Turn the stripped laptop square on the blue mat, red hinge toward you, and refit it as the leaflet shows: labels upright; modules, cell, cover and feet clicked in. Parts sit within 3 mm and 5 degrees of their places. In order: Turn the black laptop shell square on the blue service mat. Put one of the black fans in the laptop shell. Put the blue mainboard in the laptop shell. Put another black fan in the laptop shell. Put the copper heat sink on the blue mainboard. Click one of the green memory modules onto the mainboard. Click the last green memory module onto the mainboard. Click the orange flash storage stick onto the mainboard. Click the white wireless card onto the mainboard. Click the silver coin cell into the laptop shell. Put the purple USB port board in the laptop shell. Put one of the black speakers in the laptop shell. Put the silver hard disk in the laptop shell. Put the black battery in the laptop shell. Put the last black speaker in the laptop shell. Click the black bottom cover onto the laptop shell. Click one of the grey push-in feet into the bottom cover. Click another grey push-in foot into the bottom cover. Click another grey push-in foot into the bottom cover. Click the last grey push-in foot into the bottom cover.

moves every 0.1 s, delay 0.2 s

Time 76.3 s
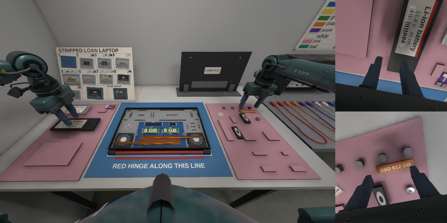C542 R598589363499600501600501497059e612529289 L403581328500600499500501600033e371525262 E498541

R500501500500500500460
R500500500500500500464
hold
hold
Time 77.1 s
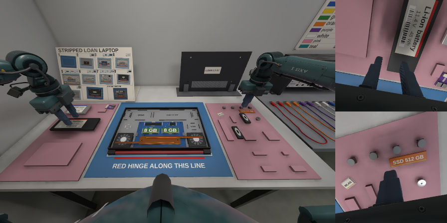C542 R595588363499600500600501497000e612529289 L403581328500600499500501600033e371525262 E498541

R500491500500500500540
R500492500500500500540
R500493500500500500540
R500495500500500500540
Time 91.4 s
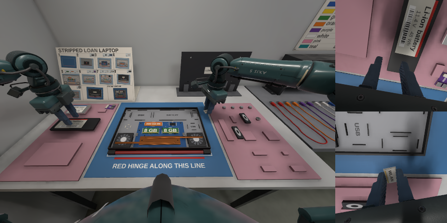C542 R539588350500600500479500598019e597527302 L403581328500600499500501600033e371525262 E498541

R441500482500510500500
R441501482500510500500
R445503484500509500500
R464510490500506501500
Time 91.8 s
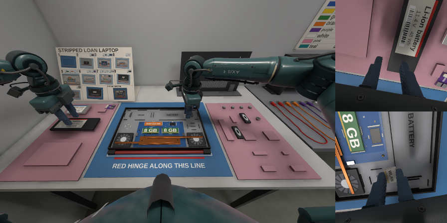C542 R517588343500600500492500600019e586525307 L403581328500600499500501600033e371525262 E498541

R482516495500503501500e487503504
R495513499e497502501
R499505500
hold
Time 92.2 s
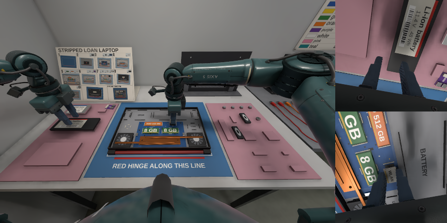C542 R504592339499600500500500600019e573526311 L403581328500600499500501600033e371525261 E498541

hold
R500501500
R500503500
R500505500
R500506500
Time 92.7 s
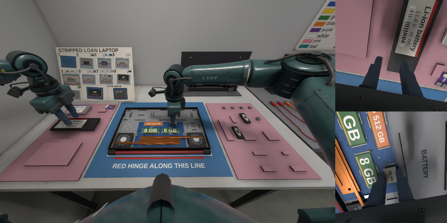C542 R504593339499600500500500600019e573527311 L403581328500600499500501600033e371525262 E498541

R500506500
R500506500
R500506500
R500508500
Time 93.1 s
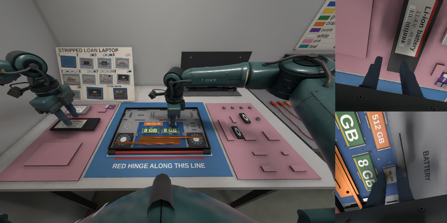C542 R504595339499600500500500600019e573528312 L403581328500600499500501600033e371525261 E498541

R500509500
R500511500
R500511500500500500500
hold
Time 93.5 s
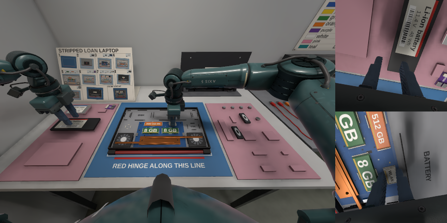C541 R504596340499600500500500600019e573528312 L403581329500600499500501600033e371525262 E498541

hold
R500506500
R501501500500500500510
R500500500500500500505
R500500500
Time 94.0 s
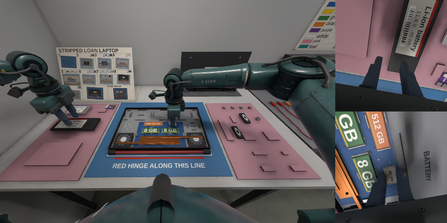C541 R504596339499600500500500600019e573528312 L403581328500600499500501600033e371525262 E498541

hold
hold
hold
R503485501
R508471501500501500500
